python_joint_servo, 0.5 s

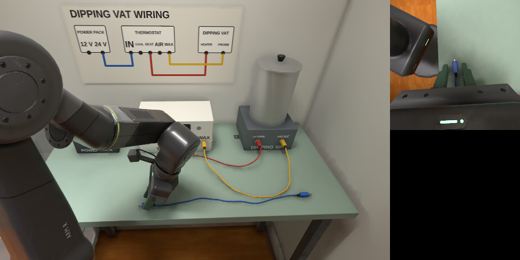R joints 0 17 106 22 73 -131, 349 22 30, -23 36 -90, 85 53 0, 28. Torso joints 283. Camera 43 -270 593, 71 35 -61, 45 -89 2
arm.servo_j([-0.007, 0.293, 1.847, 0.387, 1.270, -2.291])
arm.gripper.move(0.028)
torso.move(0.283)

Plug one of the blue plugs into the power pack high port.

arm.servo_j([-0.007, 0.318, 1.861, 0.392, 1.233, -2.306])
